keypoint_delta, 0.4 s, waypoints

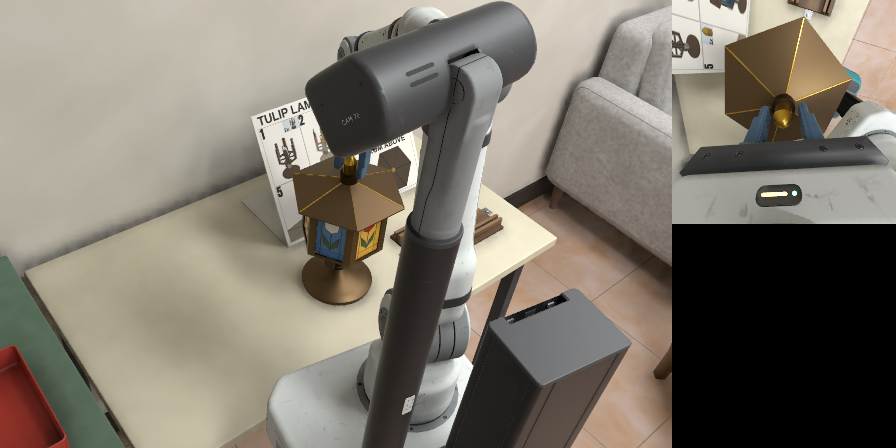R 89 777 1022, 0 100 0, 84 0 -54, 39. Base. Camera 1826, 5 67 74, 100 -8 0

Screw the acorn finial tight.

R501499500491501471509500530 B500500500
